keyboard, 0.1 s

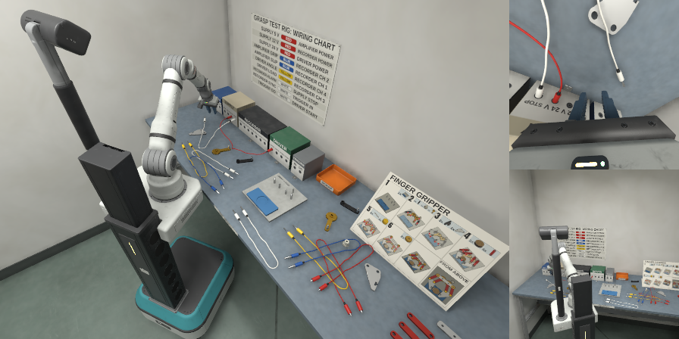R -256 919 1518, 10 94 32, -95 0 30, 28. Base. Camera 1015, 0 68 73, 100 -1 0

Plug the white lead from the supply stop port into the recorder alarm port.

> a13 f3 w7 q5
